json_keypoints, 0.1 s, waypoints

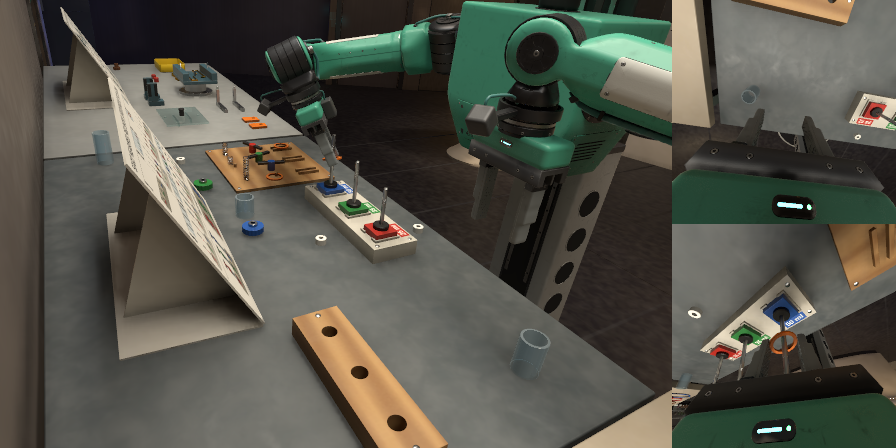R 428 -161 105, -39 23 -89, -50 -87 0, 39. L 435 299 184, 0 0 -100, 0 -100 0, 57. Base. Camera 888 658 453, -45 -76 -48, -88 47 7
{"right": {"points": [475.3, -188.5, 212.2, 442.7, -135.6, 105.3, 413.1, -186.9, 105.3]}, "left": {"points": [434.5, 299.1, 303.6, 434.7, 260.2, 183.8, 434.9, 337.1, 183.5]}, "base": [0.0, 0.0, 0.000]}

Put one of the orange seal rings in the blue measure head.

{"right": {"points": [475.5, -188.1, 166.9, 440.9, -139.5, 59.9, 416.2, -182.2, 59.8]}, "left": {"points": [435.9, 300.6, 303.6, 434.6, 260.9, 184.0, 434.8, 337.8, 183.2]}, "base": [-0.1, -0.1, 0.000]}
